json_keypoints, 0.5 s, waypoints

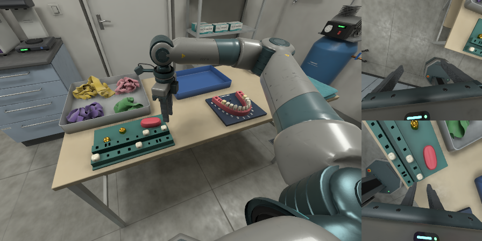R 554 -200 111, 0 -1 -100, 73 -68 0, 35. L 441 422 263, -1 0 -100, 33 -94 0, 128. Base. Head -28 44. Camera 128 -37 519, 64 -33 -69, -46 -89 0
{"right": {"points": [554.5, -198.9, 231.2, 534.3, -181.1, 111.1, 574.3, -218.5, 111.3]}, "left": {"points": [441.2, 422.2, 383.3, 465.2, 352.5, 263.1, 416.0, 492.1, 263.5]}, "base": [0.0, 0.0, 0.000], "head": [-0.481, 0.764]}

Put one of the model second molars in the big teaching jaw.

{"right": {"points": [540.4, 19.1, 230.9, 514.8, 27.3, 110.8, 567.1, 11.2, 111.0]}, "left": {"points": [441.1, 422.7, 383.6, 465.2, 352.8, 263.5, 416.0, 492.5, 263.7]}, "head": [-0.480, 0.763]}
